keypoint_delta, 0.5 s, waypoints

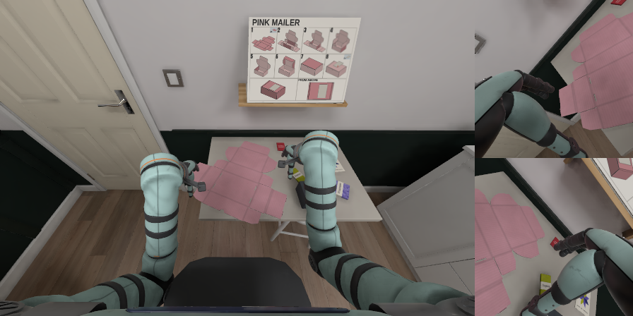R 179 442 353, 0 100 0, 0 0 100, 81, tips 13 -10 103, 18 89 104, 3 89 105. L -145 450 290, 0 100 0, 0 0 -100, 81, tips 13 10 103, 18 -89 104, 3 -90 105. Base. Head 0 47. Camera 1484, 0 75 66, 100 0 0

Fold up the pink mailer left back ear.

R502500499499500501499500501 L502500499499499501499499501 B508568499 E501500
